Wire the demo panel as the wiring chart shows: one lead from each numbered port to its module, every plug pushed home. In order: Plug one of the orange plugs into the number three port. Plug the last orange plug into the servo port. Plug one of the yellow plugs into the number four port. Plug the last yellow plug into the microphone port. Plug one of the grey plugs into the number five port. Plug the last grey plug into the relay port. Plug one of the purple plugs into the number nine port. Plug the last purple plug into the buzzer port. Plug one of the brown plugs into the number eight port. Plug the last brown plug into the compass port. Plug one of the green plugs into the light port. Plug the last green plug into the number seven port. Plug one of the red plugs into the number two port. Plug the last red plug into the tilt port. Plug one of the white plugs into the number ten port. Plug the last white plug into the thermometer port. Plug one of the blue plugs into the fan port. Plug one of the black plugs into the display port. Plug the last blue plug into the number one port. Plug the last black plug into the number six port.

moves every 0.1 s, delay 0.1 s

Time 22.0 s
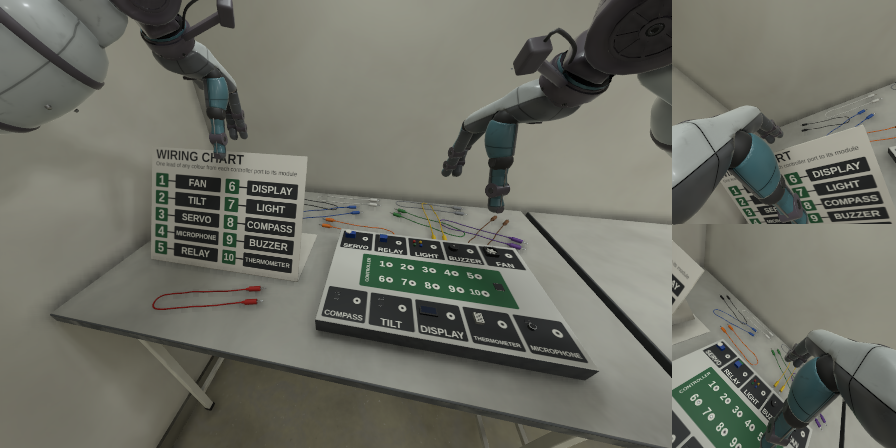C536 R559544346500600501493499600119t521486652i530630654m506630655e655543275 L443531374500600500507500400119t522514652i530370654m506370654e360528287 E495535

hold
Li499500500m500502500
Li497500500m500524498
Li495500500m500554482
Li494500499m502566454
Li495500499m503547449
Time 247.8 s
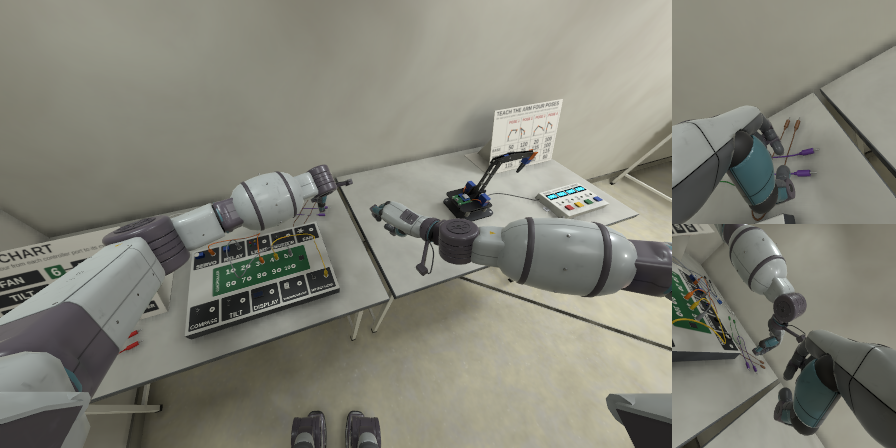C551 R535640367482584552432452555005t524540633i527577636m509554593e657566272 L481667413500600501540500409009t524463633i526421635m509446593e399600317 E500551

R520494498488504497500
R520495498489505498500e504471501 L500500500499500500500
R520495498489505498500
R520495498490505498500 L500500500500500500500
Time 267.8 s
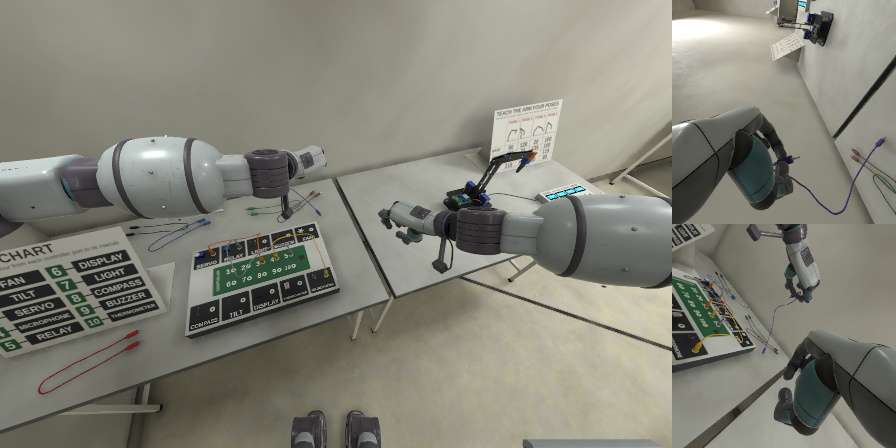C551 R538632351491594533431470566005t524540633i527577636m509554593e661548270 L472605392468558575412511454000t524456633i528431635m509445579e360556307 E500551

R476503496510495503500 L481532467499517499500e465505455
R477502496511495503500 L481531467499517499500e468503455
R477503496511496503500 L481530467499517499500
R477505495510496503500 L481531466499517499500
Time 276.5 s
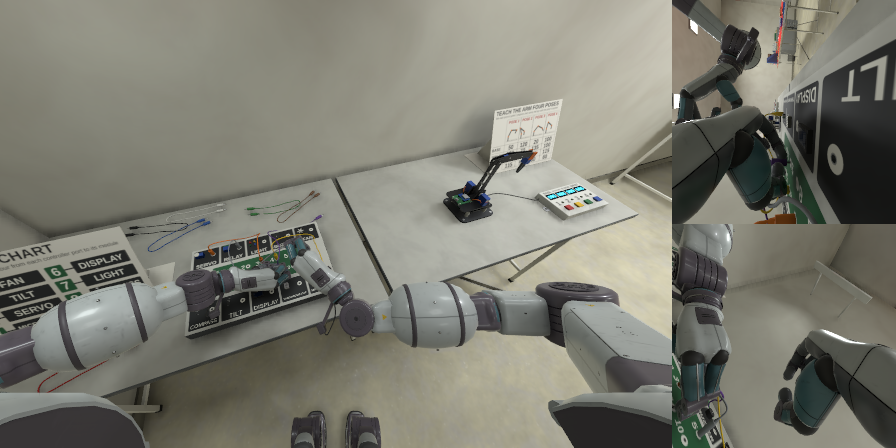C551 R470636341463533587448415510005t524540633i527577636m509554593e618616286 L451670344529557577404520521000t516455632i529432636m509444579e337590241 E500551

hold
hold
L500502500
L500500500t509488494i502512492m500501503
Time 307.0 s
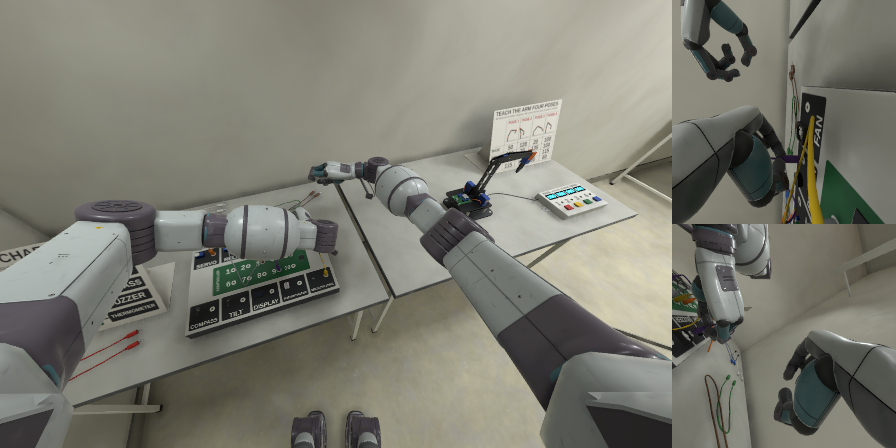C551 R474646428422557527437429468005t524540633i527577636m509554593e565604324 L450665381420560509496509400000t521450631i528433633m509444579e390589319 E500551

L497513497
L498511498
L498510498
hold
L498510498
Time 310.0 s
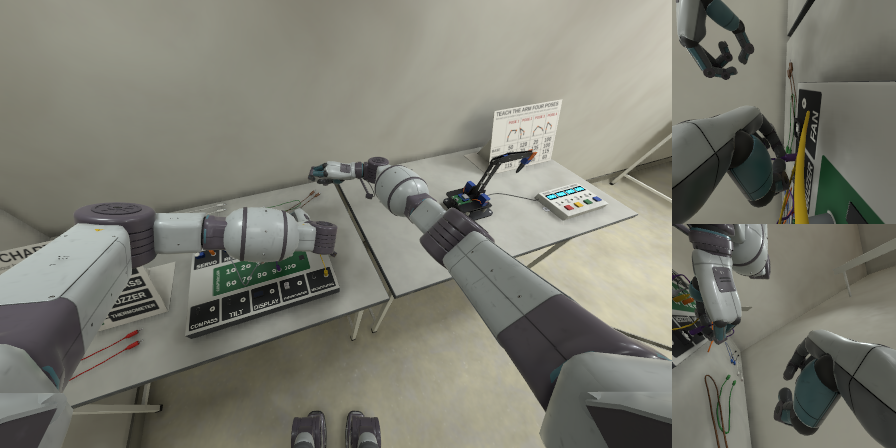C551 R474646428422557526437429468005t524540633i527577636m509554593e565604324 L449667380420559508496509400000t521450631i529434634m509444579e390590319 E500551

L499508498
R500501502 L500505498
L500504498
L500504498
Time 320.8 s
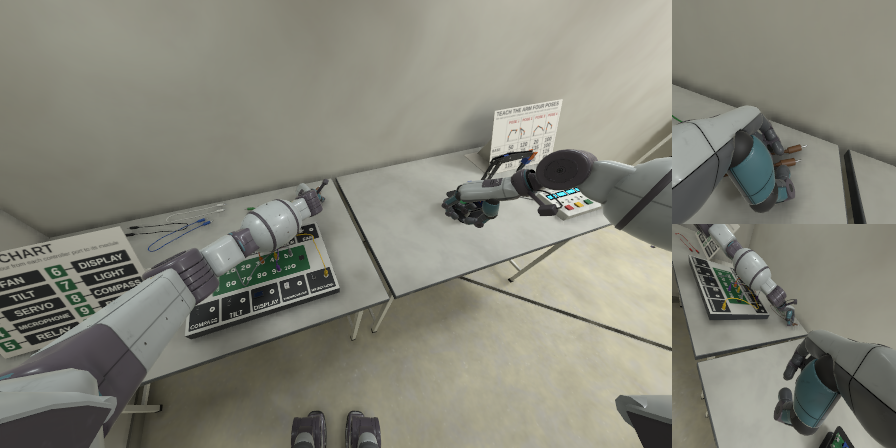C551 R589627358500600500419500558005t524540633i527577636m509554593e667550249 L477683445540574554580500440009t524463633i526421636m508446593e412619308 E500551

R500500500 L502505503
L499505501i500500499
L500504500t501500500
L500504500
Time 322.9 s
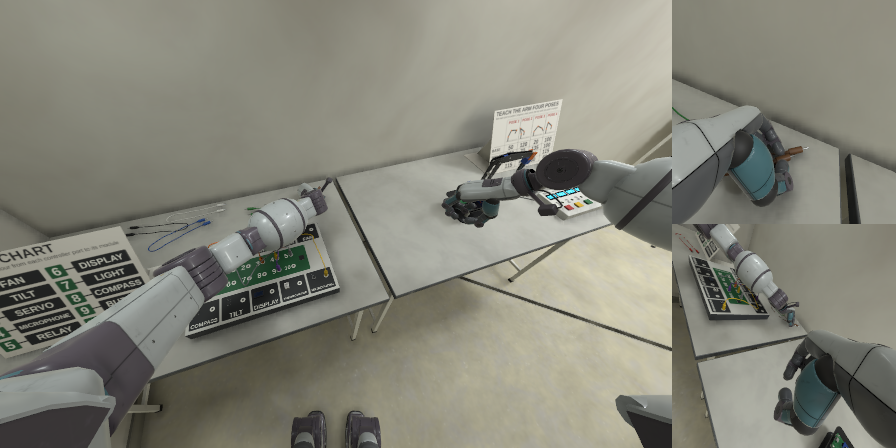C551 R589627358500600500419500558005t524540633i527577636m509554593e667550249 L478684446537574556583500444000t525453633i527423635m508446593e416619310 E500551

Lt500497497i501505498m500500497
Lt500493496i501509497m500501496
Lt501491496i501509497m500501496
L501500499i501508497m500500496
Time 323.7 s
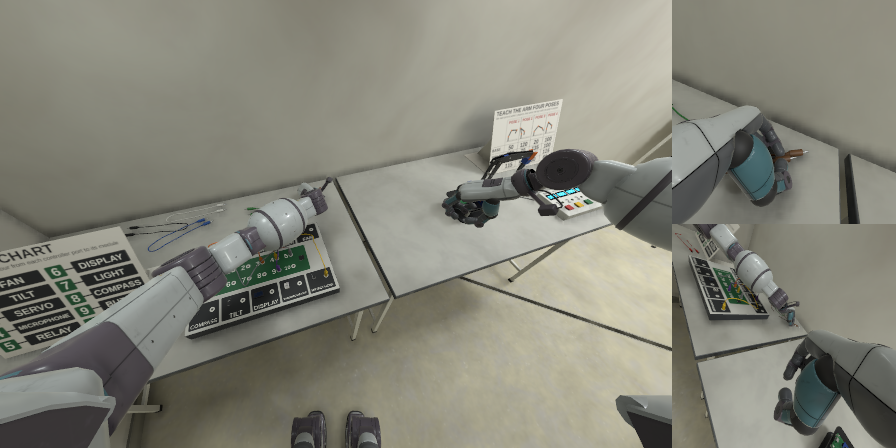C551 R589627358500600500419500558005t524540633i527577636m509554593e667550249 L478683446537574556583500444000t524451632i527425635m509446586e415619309 E500551

L500478499t501497499i501504498m500500496e491493503
L500482499m500500497e492493503
L500488501m500499497
L500496500
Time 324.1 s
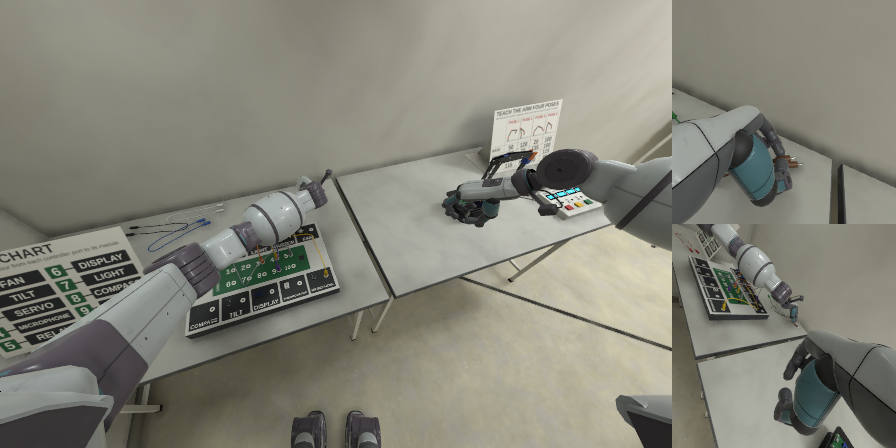C551 R589627358500600500419500558005t524540633i527577636m509554593e667550249 L478673446537574556583500444000t524452632i527425635m509446581e412616310 E500551

hold
hold
hold
hold
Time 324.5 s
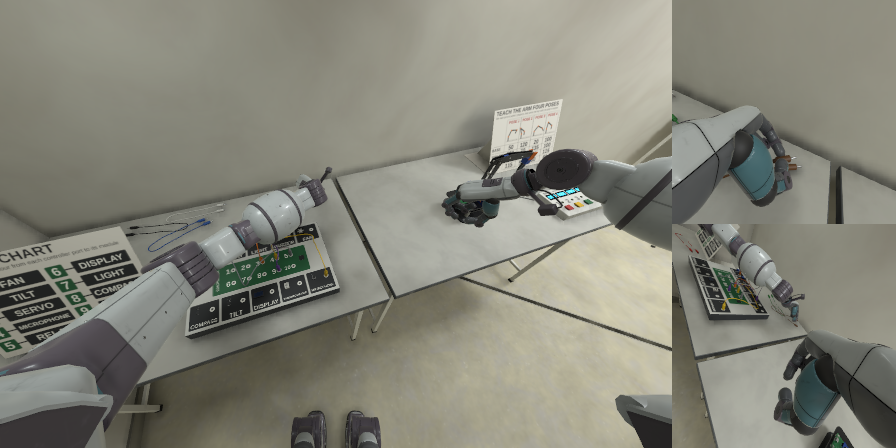C551 R589627358500600500419500558005t524540633i527577636m509554593e667550249 L478672446537574556583500444000t524452632i527425635m509445579e411616310 E500551

L496511502
L492522505
L490530506500499500500t500496498m500499500
L491526506t501495498i501505498e508504500
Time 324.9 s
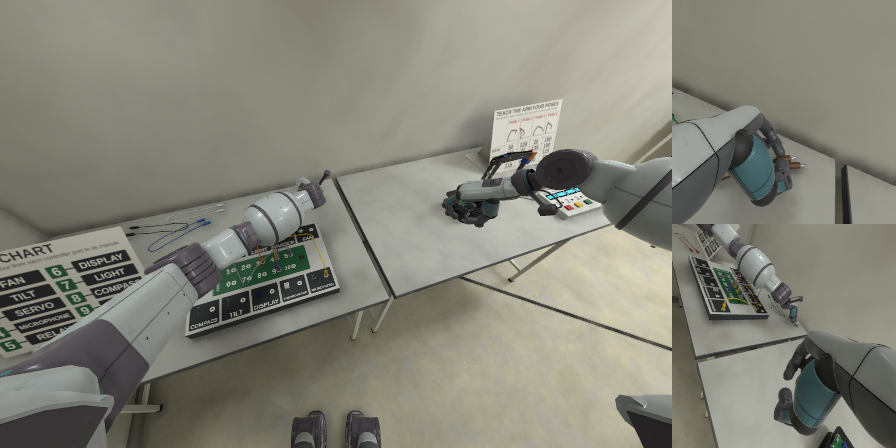C551 R589627358500600500419500558005t524540633i527577636m509554593e667550249 L476678448537574555583500444000t524452632i527425635m509445579e412617310 E500551

L494517503t501494497i501506497e504501501
Lt501493497i501507497e501500500
Lt500496498i500505498
Li500504498
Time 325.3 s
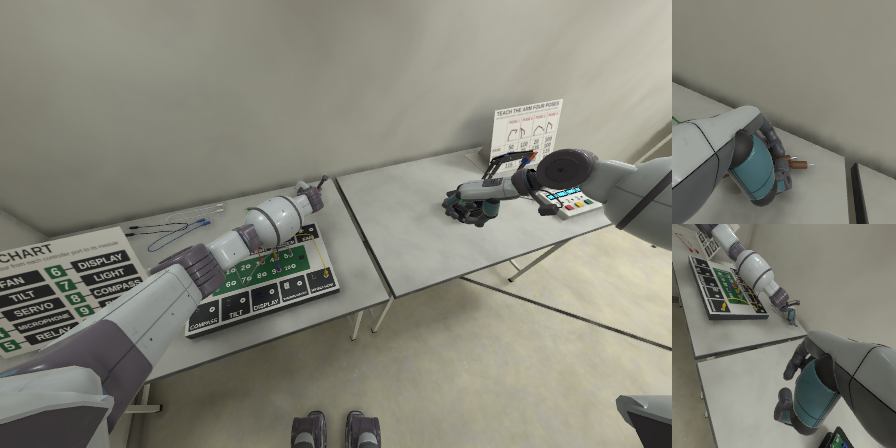C551 R589627358500600500419500558005t524540633i527577636m509554593e667550249 L474683449537574556583500445000t524451632i527425635m509444579e415618310 E500551

hold
L500501500t501498499
Lt500503500i500501499m500501505
Lt500509501i499497500m500500507
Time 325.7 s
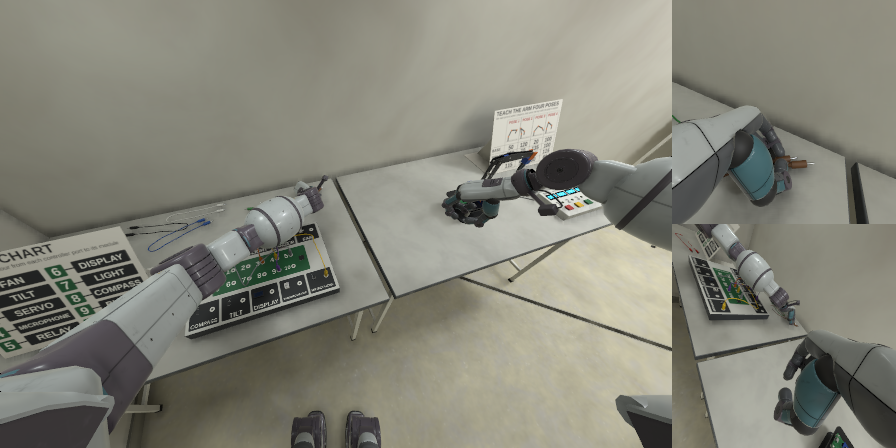C551 R589627358500600500419500558005t524540633i527577636m509554593e667550249 L474683449537574556583500445000t524452632i527425635m509444579e415618310 E500551

Lt500511501i499495501m500502510
Lt500510501m500501509
Lt500507500i500498500m500500507
Lt500505501
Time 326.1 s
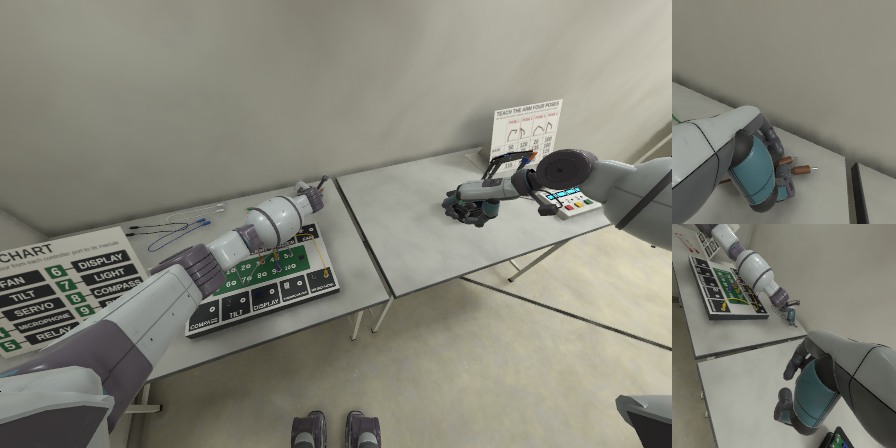C551 R589627358500600500419500558005t524540633i527577636m509554593e667550249 L474683449537574556583500445008t524462633i526421636m509446591e415618310 E500551

hold
hold
hold
L499498498
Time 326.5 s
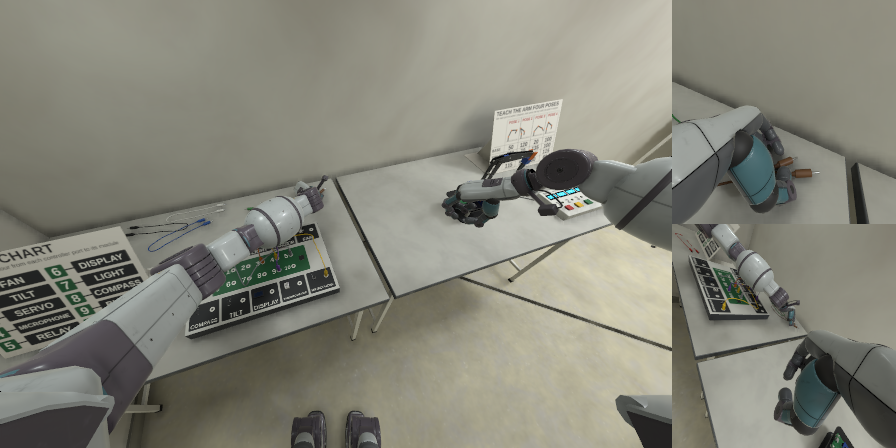C551 R589627358500600500419500558005t524540633i527577636m509554593e667550249 L474683449537574556583500445011t525465633i526421635m509446593e415618310 E500551

L496492495t499500500
L493486492t499499500
L492483491t500498500
L493484490t500498500
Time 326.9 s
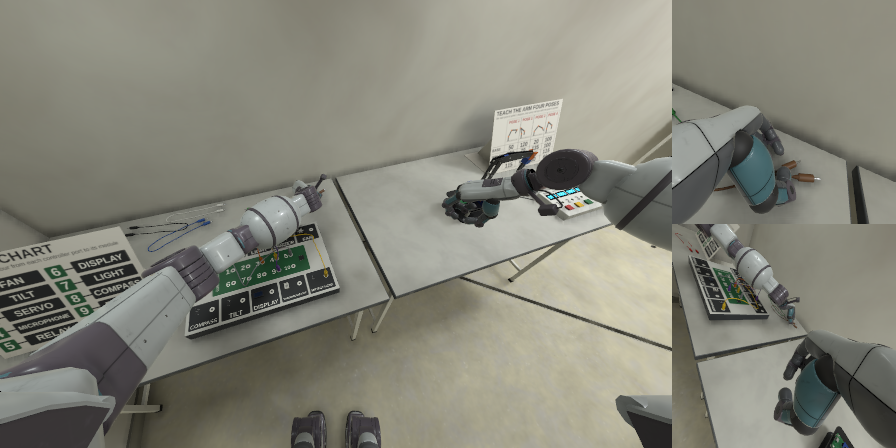C551 R589627358500600500419500558005t524540633i527577636m509554593e667550249 L472679446537574556584500445011t524465633i526421635m509446593e411618308 E500551

L494485491
L495488493e486496497
L497493496
hold
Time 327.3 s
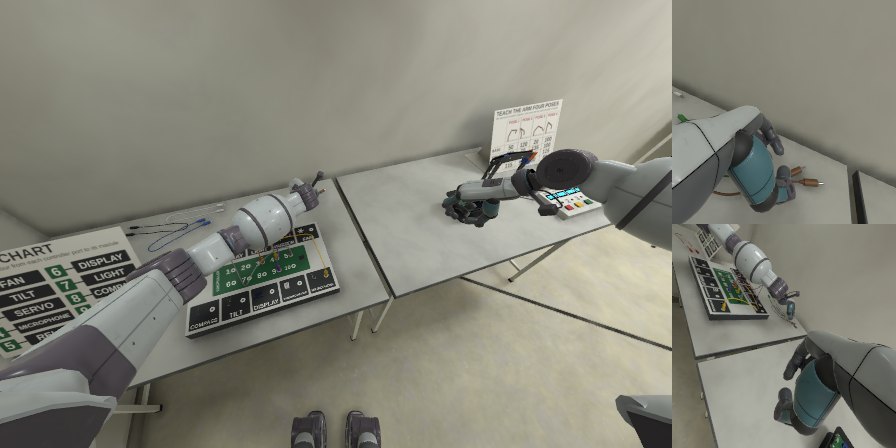C551 R589627358500600500419500558005t524540633i527577636m509554593e667550249 L470674443537574556584500445010t524463633i526421635m509446593e405617306 E500551

hold
L500500500
L500499500
hold
hold
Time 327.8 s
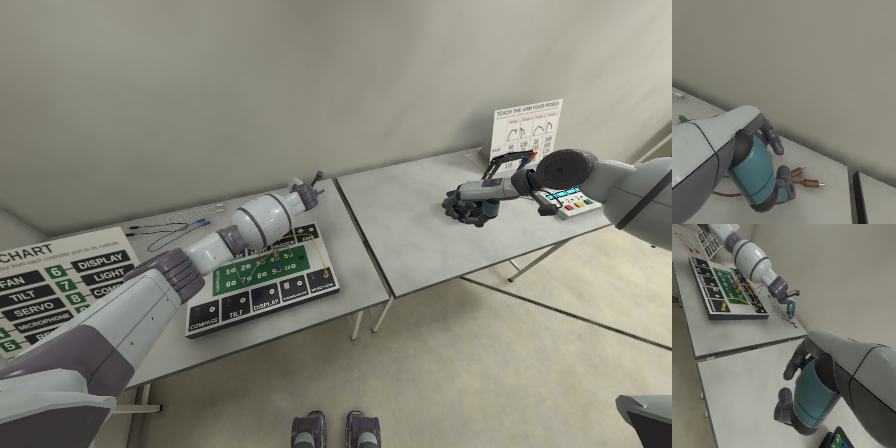C551 R589627358500600500419500558005t524540633i527577636m509554593e667550249 L470674443537574556583500445010t524463633i526421635m509446593e404617306 E500551

L501489501499504501500
L501480502497507502500
L500478504496511503500
L501488502494514504500e484480508
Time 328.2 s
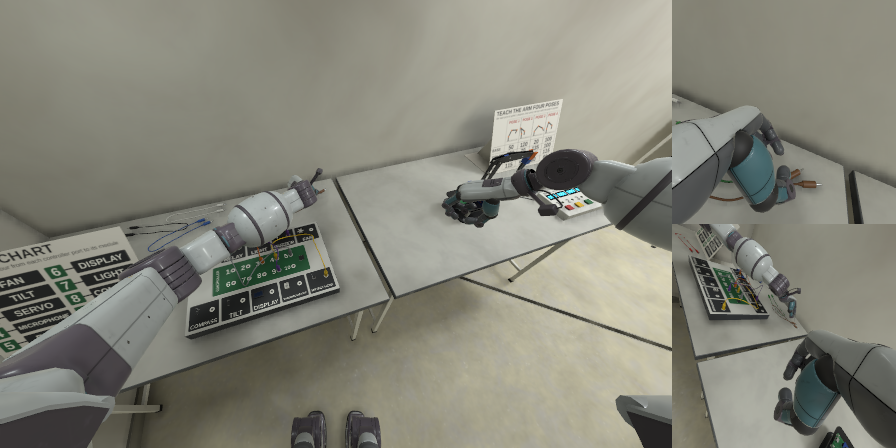C551 R589627358500600500419500558005t524540633i527577636m509554593e667550249 L470669443538576553581501441010t524463633i526421635m509446593e401615307 E500551

L501492502494516505500e484479509
L501492504495517505500e486478509
L502495505495517505500
L503497505495516505500
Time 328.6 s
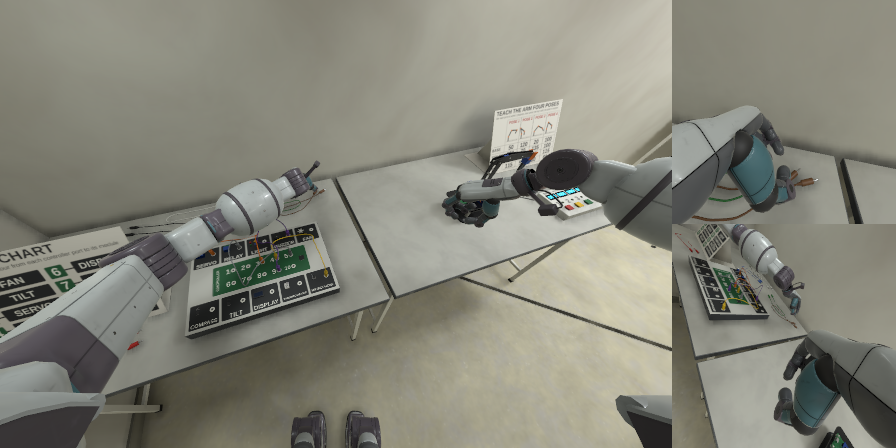C551 R589627358500600500419500558005t524540633i527577636m509554593e667550249 L471665443542582539567501425010t524463633i526421635m509446593e396607311 E500551

L504500505495516506500
L505503507496516506500
L507507509497513504500
L508510510498509503500
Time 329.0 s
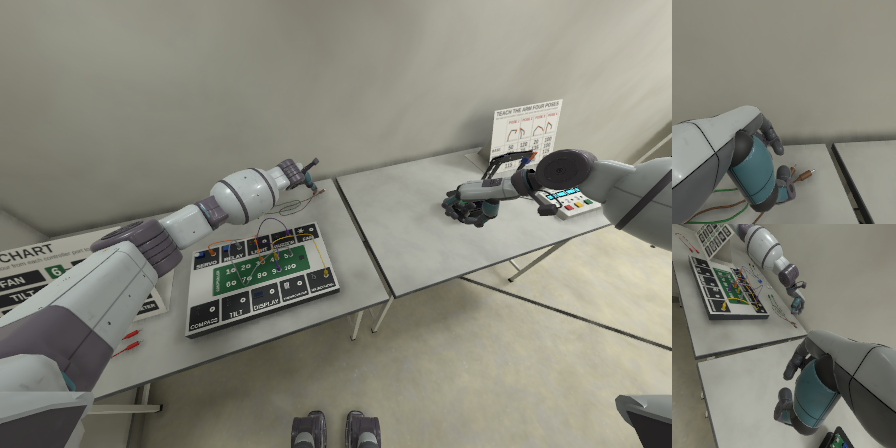C551 R589627358500600500419500558005t524540633i527577636m509554593e667550249 L473666445542587524548501412010t524463633i526421635m509446593e396600315 E500551

L506509507
L503503503499502501500
L500501500
L500500500500500500500
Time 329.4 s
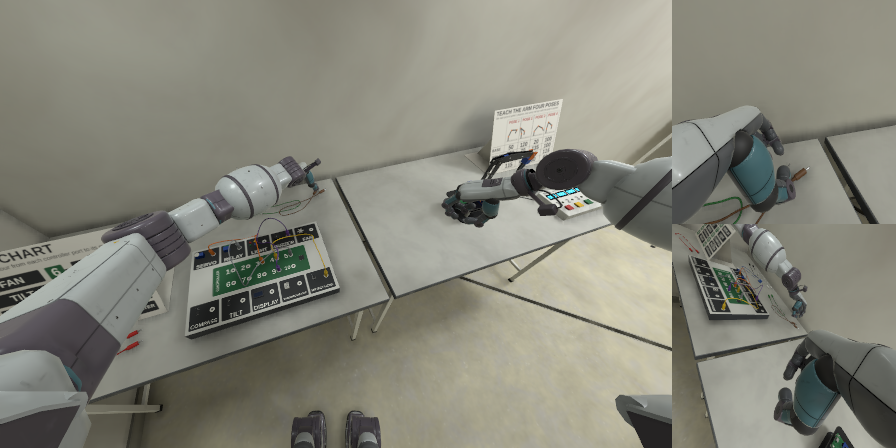C551 R589628358500600500419500558005t524540633i527577636m509554593e667550249 L475669448541589518540500408010t524463633i526421635m509446593e400599318 E500551

hold
L500501500
hold
hold
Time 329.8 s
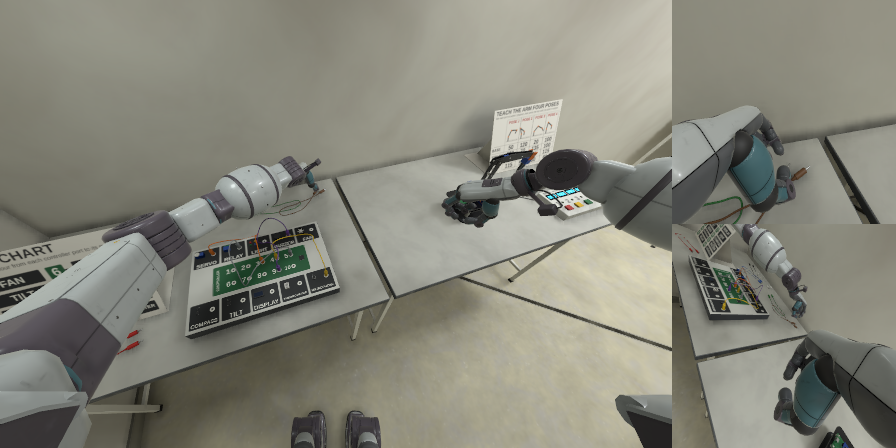C551 R589627358500600500419500558005t524540633i527577636m509554593e667550249 L475669448541589518540500408010t524463633i526421635m509446593e400599318 E500551

hold
L506516503t500503500i499496500e511504503
L512530506e523509505
L515536506t500503500e528512505
L512528507e525510503
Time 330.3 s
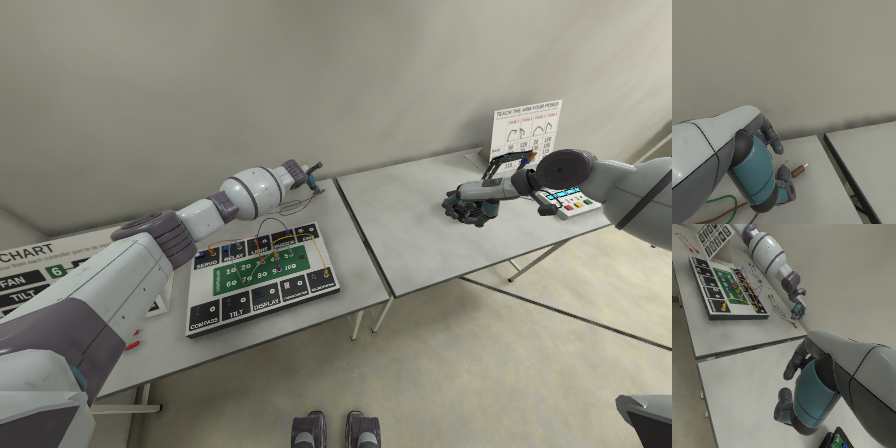C551 R589627358500600500419500558005t524540633i527577636m509554593e667550249 L478675449542589518540500408013t524465633i526418635m509445593e405600320 E500551

L509521504e520507502
L507516502
L503508501
L502504501
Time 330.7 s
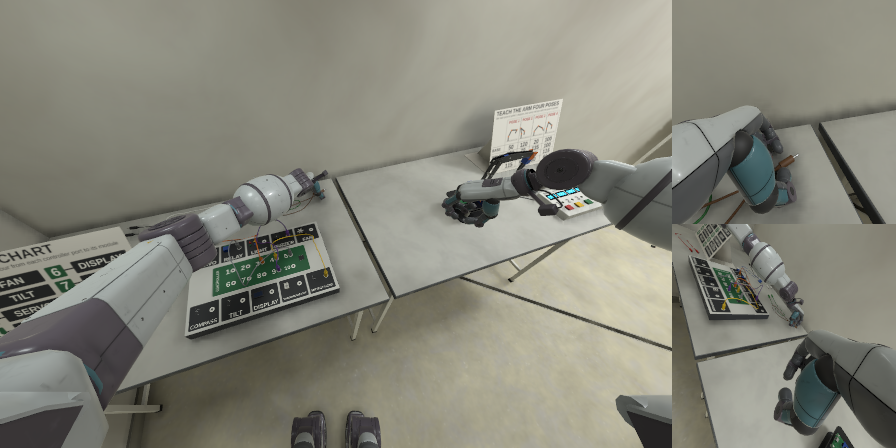C551 R589627358500600500419500558005t524540633i527577636m509554593e667550249 L481684451542589518540500408014t524466633i526417635m509446593e413603321 E500551

hold
L500504500
hold
L500504500
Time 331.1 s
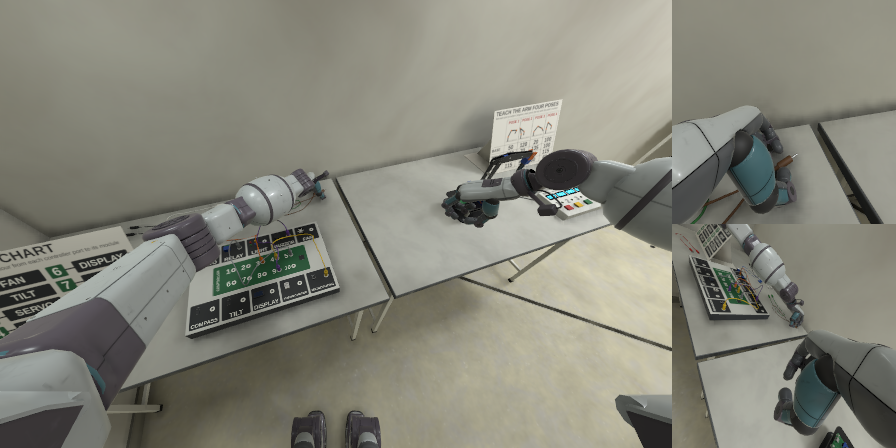C551 R589628359500600500419500558005t524540633i527577636m509554593e667550249 L482684451542589518540500408014t524466633i526417635m509446592e414603321 E500551

hold
Lt499501501
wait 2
L500503500m500500501
Lt500502501
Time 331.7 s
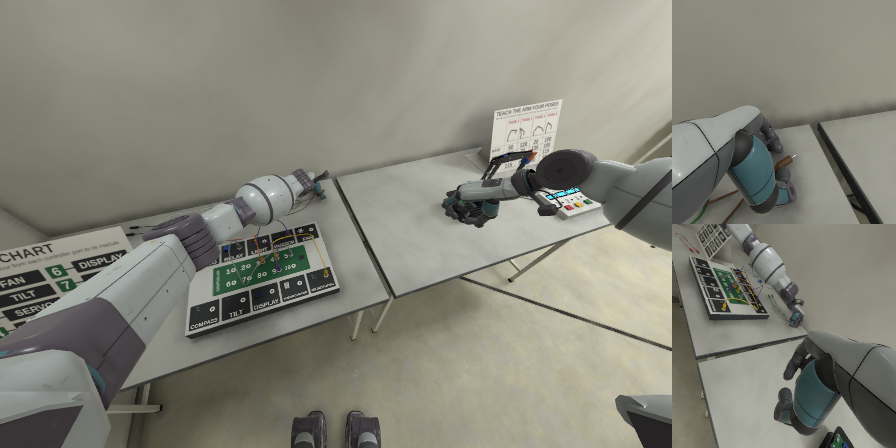C551 R589627358500600500419500558005t524540633i527577636m509554593e667550249 L482684451541589518540500408014t524466633i526417635m509446592e414603321 E500551

hold
hold
Lt500501501i500501500
Lt500496500i501504500
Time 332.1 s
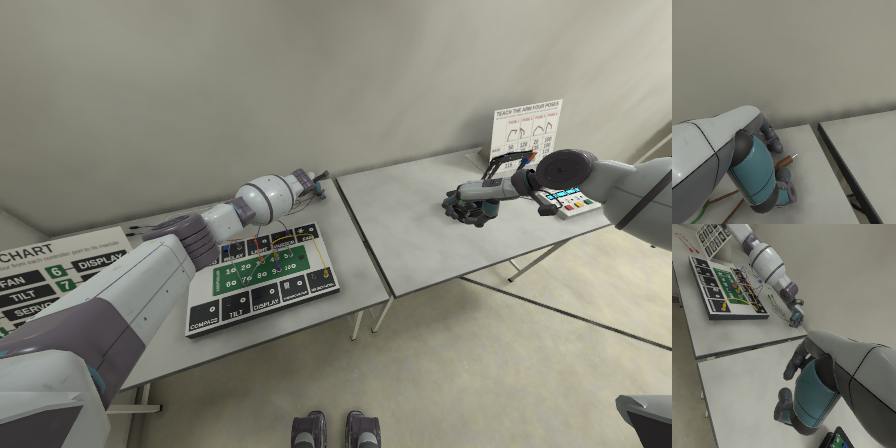C551 R589627358500600500419500558005t524540633i527577636m509554593e667550249 L482684451541589518540500408015t524466633i526417635m509446593e414603321 E500551

Li501505500
Li501505500
Lt499498500i500505500
Li500505500
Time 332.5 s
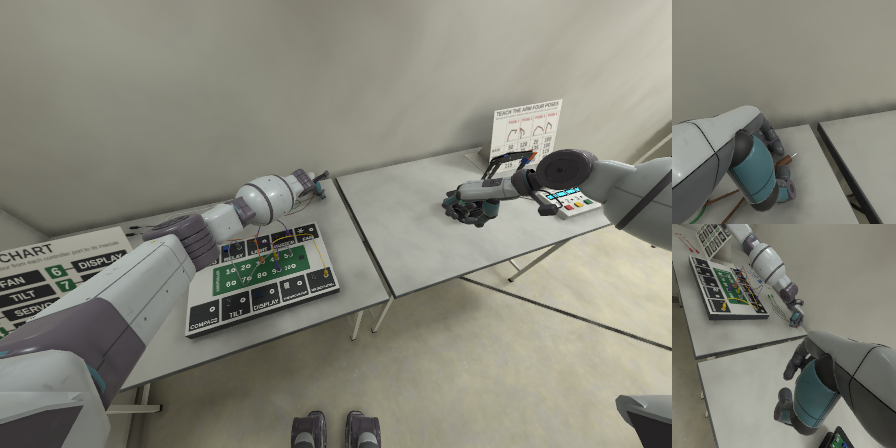C551 R589627358500600500419500558005t524540633i527577636m509554593e667550249 L482684451541589518540500408008t525463633i527422635m509446593e414603321 E500551

Lt499498500i500505500
Lt500497500i501505500
Lt500496500i501505500
Li501505500
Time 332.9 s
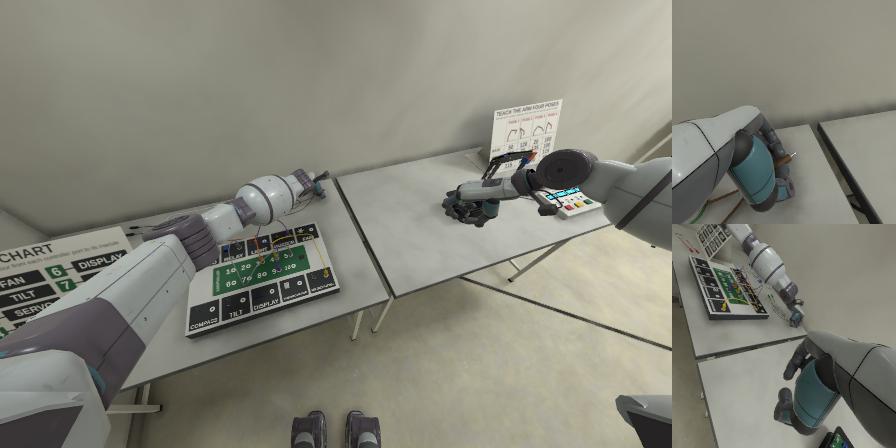C551 R589627358500600500419500558005t524540633i527577636m509554593e667550249 L482684451541589518540500408003t525461633i527429635m509446593e414603321 E500551

Lt499500500i500501499
Lt500496498i500503497m500500498
Lt500492497i501507496m500500496
Lt501491496i502508496
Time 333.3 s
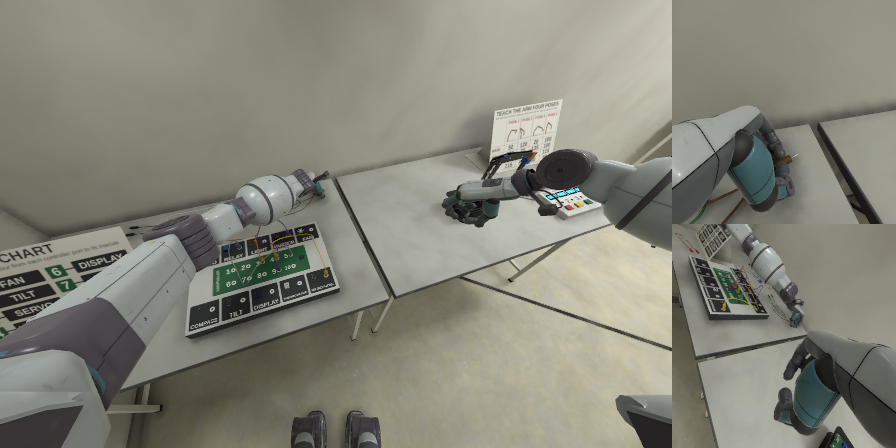C551 R589627358500600500419500558005t524540633i527577636m509554593e667550249 L482684451541589518540500408000t524459632i527431634m509446591e414603321 E500551

Lt501490497i502509496m500500496
Lm500500496
Lm500500496
Li501509496m500500496
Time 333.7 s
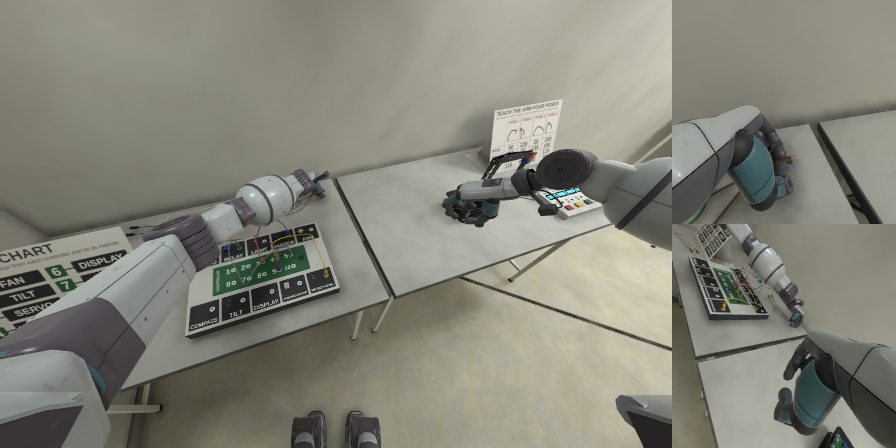C551 R589627358500600500419500558005t524540633i527577636m509554593e667550249 L482684451542589518540500408000t524457632i528432635m509446586e414603321 E500551

Lm500500496
hold
L499501500m500500497
L499498500
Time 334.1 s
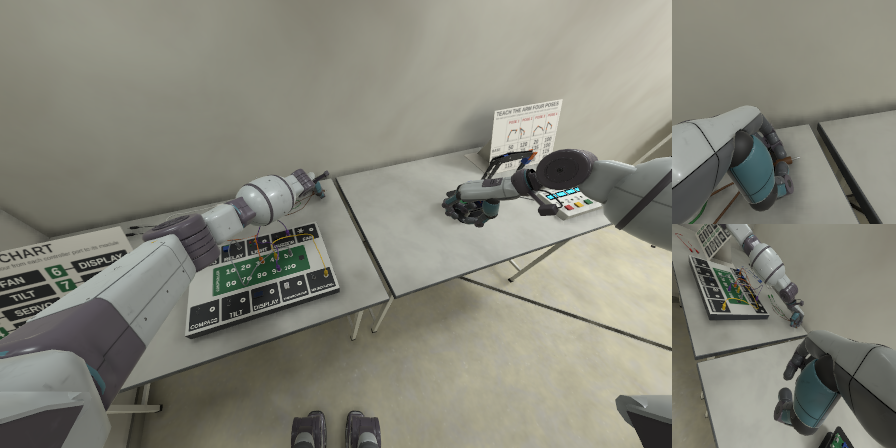C551 R589627358500600500419500558005t524540633i527577636m509554593e667550249 L482684451542589518540500408000t524457632i528432635m509446582e414603321 E500551

L499493500m500499498
L499485500t502493497i501507496m500499498
L500480500t502496499i500504498
L501477500t502497499i500503498
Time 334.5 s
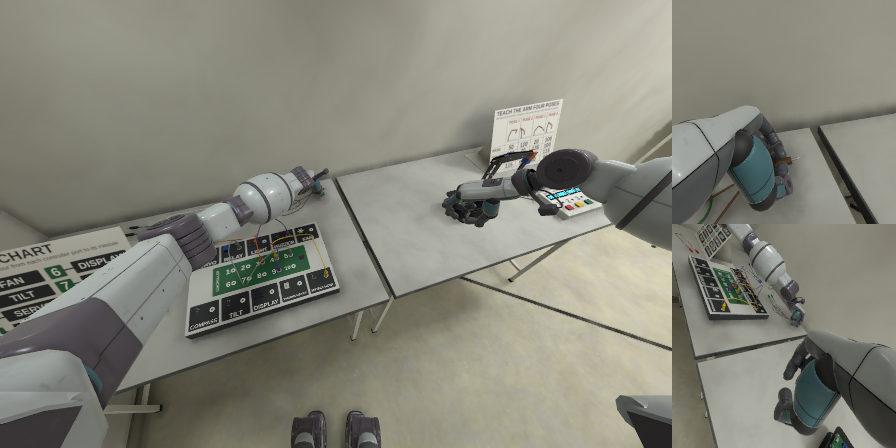C551 R589627358500600500419500558005t524540633i527577636m509554593e667550249 L482680451541589518540500408000t523457632i528432635m509445579e412603321 E500551

L500479500
L499485500
L500493499e495494502
hold
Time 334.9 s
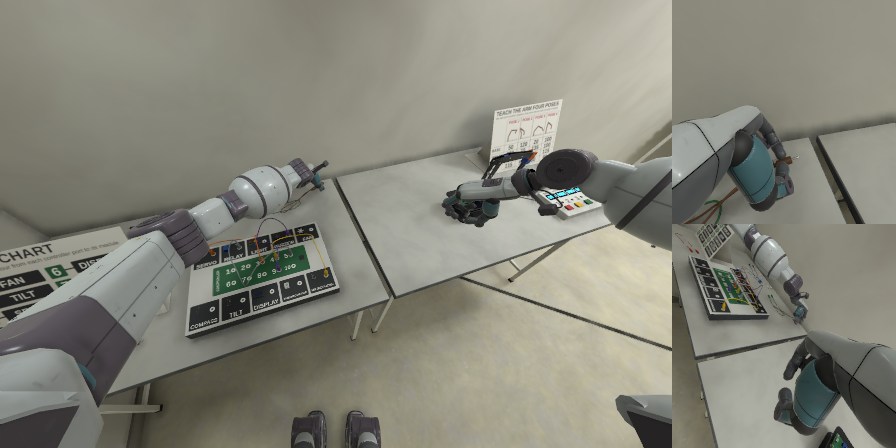C551 R589627358500600500419500558005t524540633i527577636m509554593e667550249 L482673451541589518540500409000t524458633i527432635m509445578e409600321 E500551

hold
hold
hold
hold
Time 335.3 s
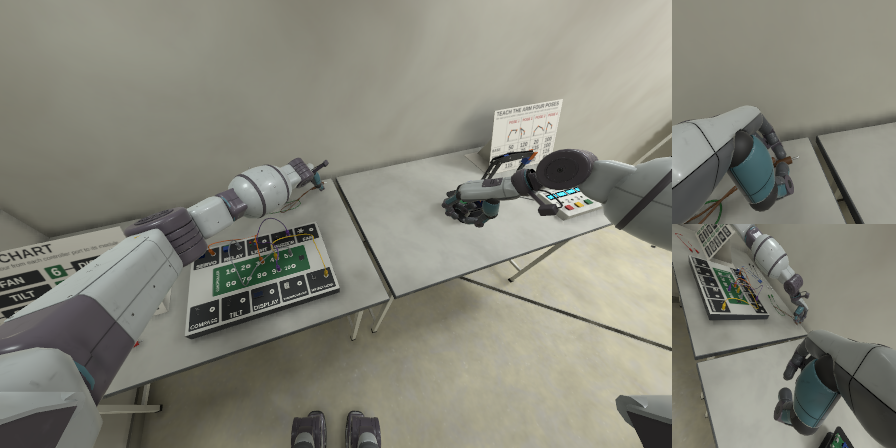C551 R589627358500600500419500558005t524540633i527577636m509554593e667550249 L482673451541589518540500408000t524458633i527432635m509445578e408599322 E500551

L497483493499506503500
L494467485498511506500
L489459478497515508500t502496499i501504498
L489468472496516509500t502494498i501505497e466472498
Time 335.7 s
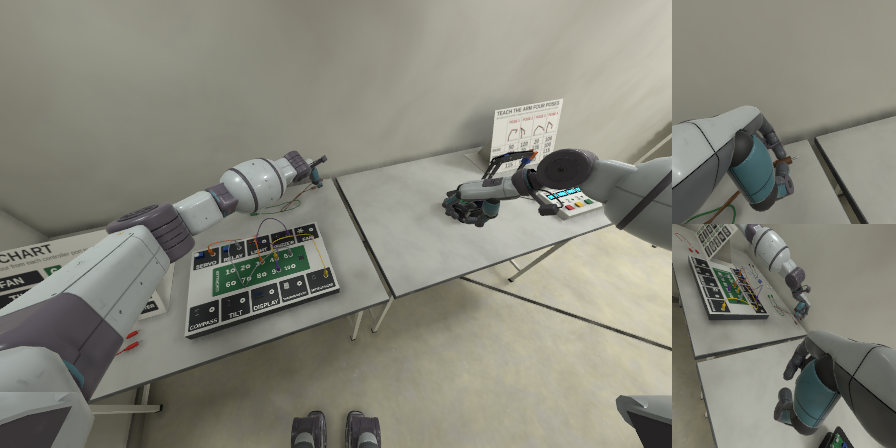C551 R589627358500600500419500558005t524540633i527577636m509554593e667550249 L480664447538592514531501405000t524458633i527432635m509445578e402596321 E500551

L488475471496517510500i501506497
R497500500 L488480471497517510500t501492497i501507496
R480503497502498501500 L488487469497517510500t502492497i502508496
R461504493505497502500e498501508 L488490469498518510500t502491496i502509495
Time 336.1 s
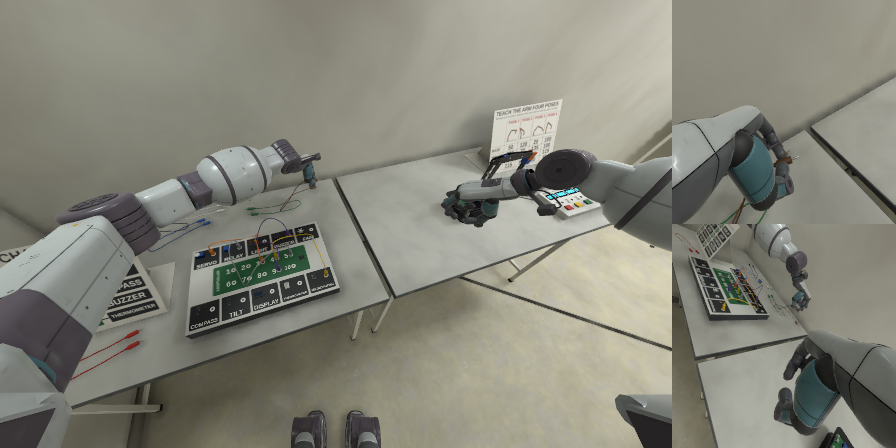C551 R588628358500600500418500558005t524540633i527577636m509554593e667550249 L475655435526596503509501400000t524457633i527432635m509445578e389586320 E500551

R451504491508496503500e498503508 L488491471499518510500
R452503492509496503500 L488494471500517510500t502490496i501510495
R456504491508496504500 L489495471500517510500e479484491
R460503493509496504500 L490495472501517510500e480483491
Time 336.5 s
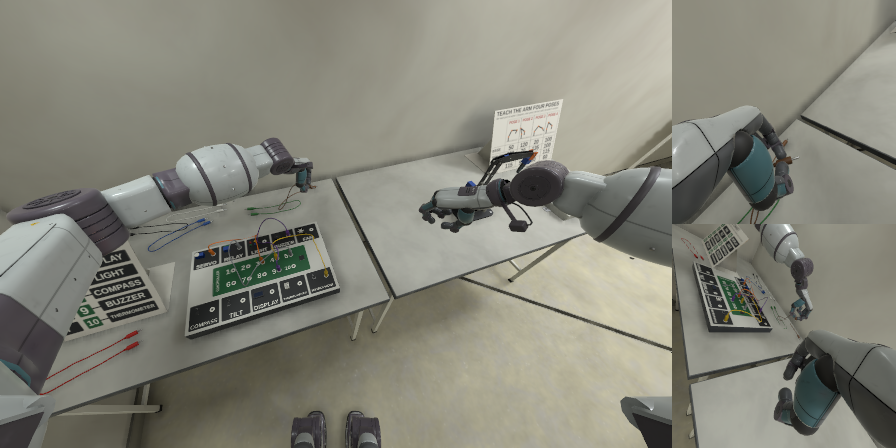C551 R569629355496599511415491553005t524540633i527577636m509554593e666552252 L470651422512599499485501401000t524457633i527432635m509445578e379580316 E500551

R463503493509496504500 L490495473502517509500
R464505493509497504500 L490499472502517509500
R465503494510497505500 L489499473503517509500
R466503494510497505500 L490497474504517509500
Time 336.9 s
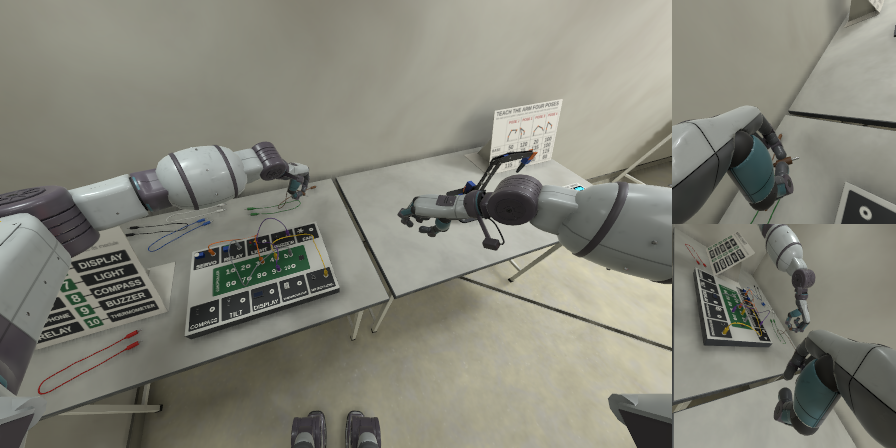C551 R553630353490597523414480547005t524540633i527577636m509554593e665555256 L465650411498600502462501408000t524457633i527432635m509445578e371575312 E500551

R468504493510498505500 L490498474504516509500
R468503493509498505500 L491498474505516508500t503491496i502509495e482488487
R469503494510499505500 L491499474506517508500t503490496i502510495
R470503494510499505500 L490499474506517508500t503491496i502509495
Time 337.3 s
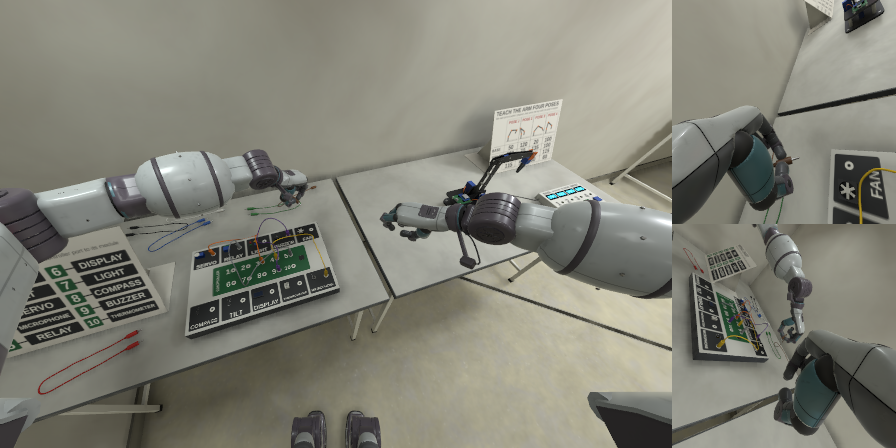C551 R539631351482592535414468541005t524540633i527577636m509554593e663561258 L460649401488599512441502419000t524457633i528432635m509445578e363571306 E500551

R470504493510499505500 L490500473506516507500t502492497i501508496
R470503494510499505500 L490499473507516506500t503491496
R470504494510500506500 L491499473508516506500t503490496i502510495
R470504494511500506500 L490501473508516506500
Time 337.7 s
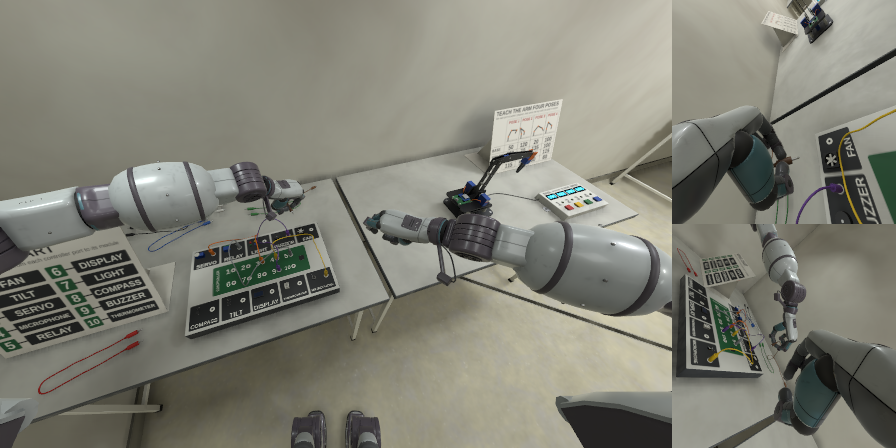C551 R527632349475585546417457535005t524540633i527577636m509554593e660573259 L456649391482595526424503436000t524457633i527432636m509445578e355568299 E500551

R470504494511501506500 L490501473508516505500t503491496i502508495
R469504494511501506500 L489500473509516505500t502492497i501507496e481491476
R469504494510502506500 L489500472510516504500t502493497i500506496e481491474
R469504494510502506500 L489500471510516503500t502494498i500505497
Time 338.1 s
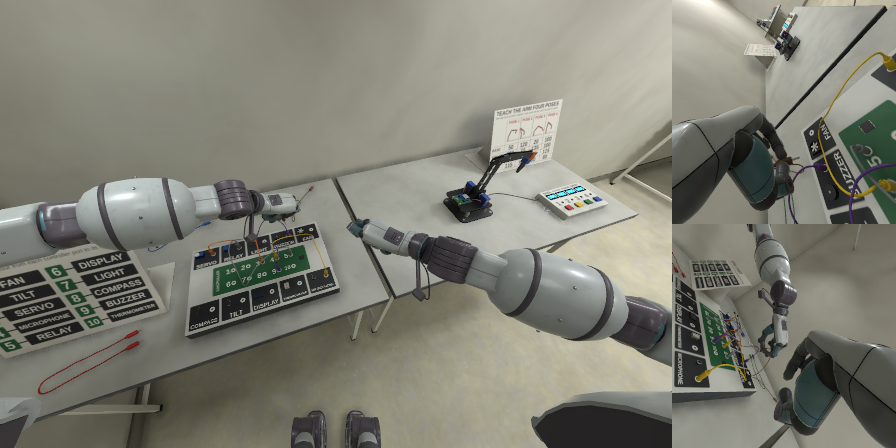C551 R514632347468575558421445528005t524540633i527577636m509554593e654592255 L452648380483589543411504455000t525457633i528432636m509445578e347566289 E500551

R468504493510502506500 L489502470510516503500t502493497i501506496
R468505493511502507500 L489502470510516502500t502492497i501507496
R467505493511503507500 L488502469510516502500t503491496i502508495
R466505493510504507500 L487503467511516501500t503490496i502509495
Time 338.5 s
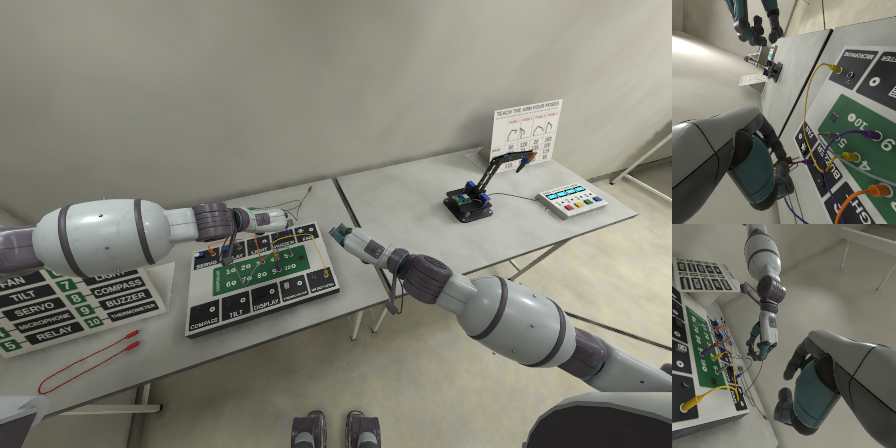C551 R501633345464563569428434522005t524540633i527577636m509554593e641615246 L448648369491581558403506477000t525457633i527432635m509445578e339563276 E500551

R464504493510504507500 L487503466511516500500i502510495
R463505492509504507500 L486505465511516500500
R462505492509504507500 L485507466510515499500
R463505492508504507500 L485510466510513499500
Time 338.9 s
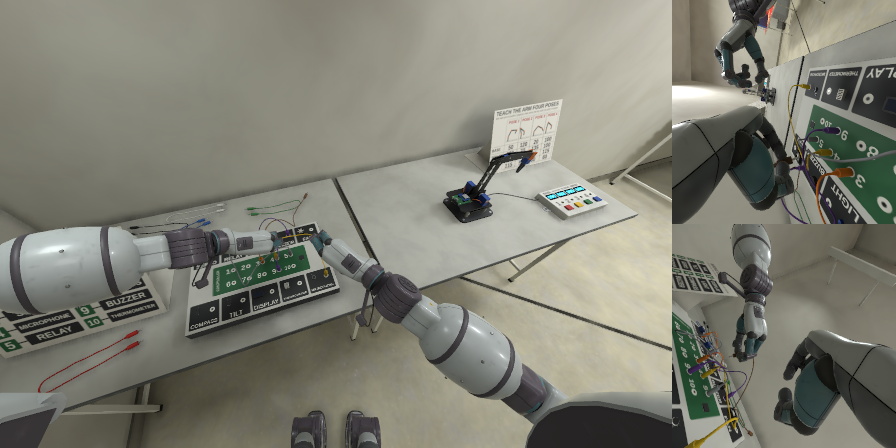C551 R486634342462550578436425516005t524540633i527577636m509554593e620638232 L443649355505570571400506501000t525457633i528432636m509445578e332560261 E500551

R467504493507504506500 L488512472508511499500
R472503494505503504500 L492515479506509499500t502491496i501508495
R475503495504503504500 L495516486504507499500t502490496i501509495
R477504496504502504500 L496518489503506499500t502493497i501506496
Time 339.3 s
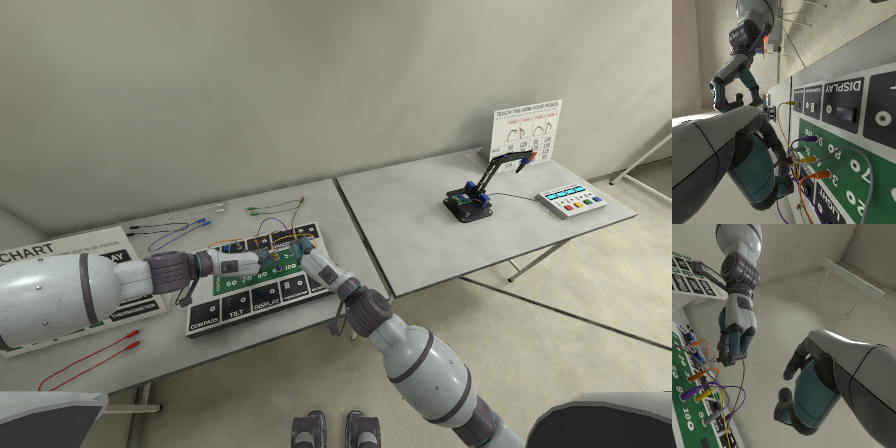C551 R473635340462540584442419512005t524540633i527577636m509554593e595652216 L439654345517562577402507516000t525457633i527432636m509445578e329561249 E500551

R475504495503502503500 L496519491504505499500t502495499i501504498
R470503494503502502500 L497522493
R469502494502501502500 L498523497t502495498
R478502496 L499515500
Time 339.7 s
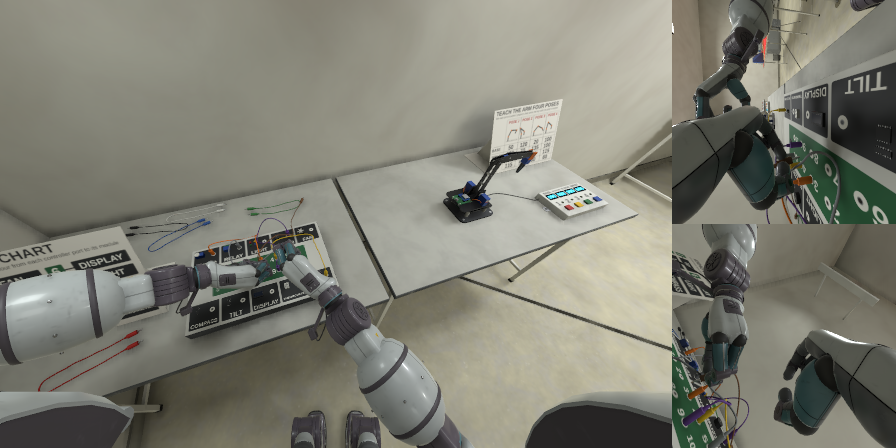C551 R462636338463534587447416510005t524540633i527577636m509554593e575656206 L438662342522559578403508522000t525457634i528432636m509445578e329567244 E500551

R491501499 L500508501t499494497i501506497
R498501500500500500500
hold
R500500499
